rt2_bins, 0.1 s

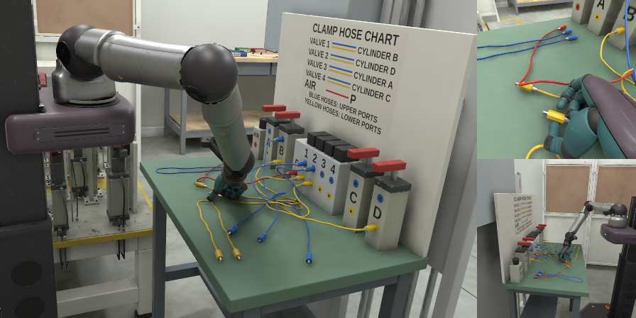R 404 16 858, -29 42 -86, 83 56 0, 11, tips 17 28 106, 17 66 108, 6 43 74, -10 40 66, -22 39 60. Base. Camera -162 -1027 1393, 49 81 -33, 86 -50 7

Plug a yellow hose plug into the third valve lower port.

0 128 128 128 128 128 128 245 128 128 128 128 128 128 128 128 128 128 128 128 128 128 128 128 128 128
